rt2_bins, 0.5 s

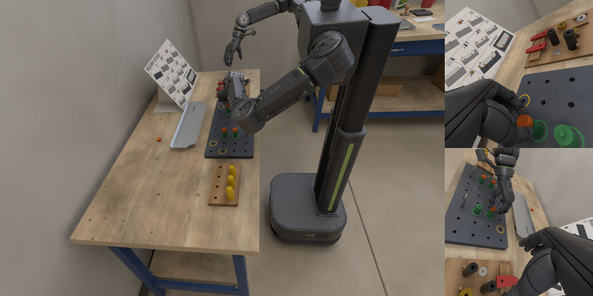R 421 -345 1035, 0 0 -100, 58 82 0, 81, tips 13 -10 103, 18 89 104, 3 90 105, -11 90 102, -24 88 86. L 450 -106 918, -3 -4 -100, -70 71 -1, 16, tips 13 -23 105, 20 -50 106, 6 -52 105, -9 -35 49, -18 -34 44. Base. Camera 284 941 1593, 16 -72 -68, -99 -11 -11

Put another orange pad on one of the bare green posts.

0 128 128 128 128 128 128 0 128 128 128 128 128 128 128 128 128 128 128 128 128 128 128 128 128 126 128 128 128 250 128 129 128 128 127 129 128 128 128 128 128 128 128 128 128 128 128 128
